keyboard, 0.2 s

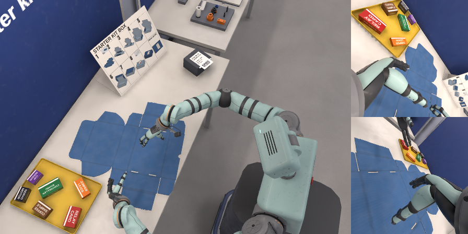R -100 1240 606, -2 100 -1, -94 -2 -33, 81, tips 13 -10 103, 18 89 104, 3 90 105. L -239 1189 413, 11 12 99, 71 -70 0, 81, tips 13 10 103, 18 -89 104, 3 -90 105. Base. Camera 2137, 0 86 51, 100 0 0

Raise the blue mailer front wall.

R> f3 w1
